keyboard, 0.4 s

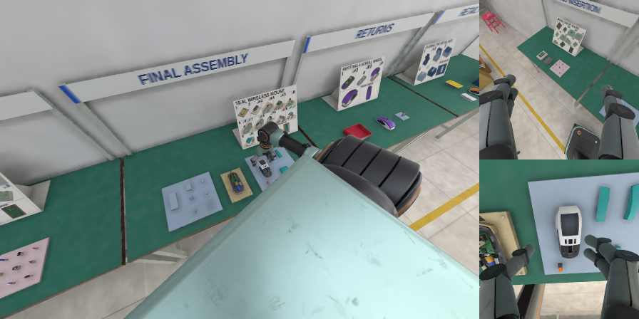R 121 734 478, 0 100 0, 92 1 38, 78, tips 0 -48 146, 12 47 147, -12 47 146. L -451 112 -135, -70 68 22, 41 14 90, 126, tips 0 75 145, 12 -74 147, -12 -74 147. Base. Head -42 56. Camera 814, 0 83 56, 100 0 0

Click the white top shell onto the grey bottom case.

B -5 -21 0.7
